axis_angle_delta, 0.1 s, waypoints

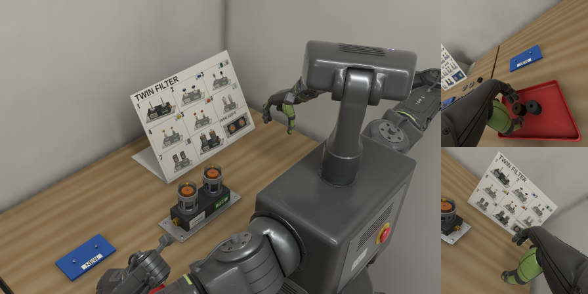R 407 -360 1023, 0 0 -100, 100 -2 0, 67, tips 15 6 125, 24 88 126, 6 88 125, -10 40 66, -21 39 59. L 368 278 856, 1 0 -100, -94 -34 -1, 37, tips 15 -21 124, 24 -73 125, 6 -73 125, -10 -40 61, -22 -40 55. Base. Camera -261 610 1862, 53 -57 -62, -73 -69 1

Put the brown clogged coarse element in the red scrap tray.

right position: 0.0 0.0 0.0; gripper: 6.7; thumb: 0.0 0.0 0.0; index: 0.0 0.0 0.0; middle: 0.0 0.0 0.0; ring: 0.0 0.0 0.0; little: 0.1 0.0 0.0
left position: 0.0 0.0 0.0; rotation: 0.38 0.20 -0.90 0.3; gripper: 3.7; thumb: 0.0 0.0 0.0; index: 0.0 0.0 0.0; middle: 0.0 0.0 0.0; ring: 0.0 0.0 0.0; little: 0.1 0.0 0.2
base: 0.0 0.0 0.0
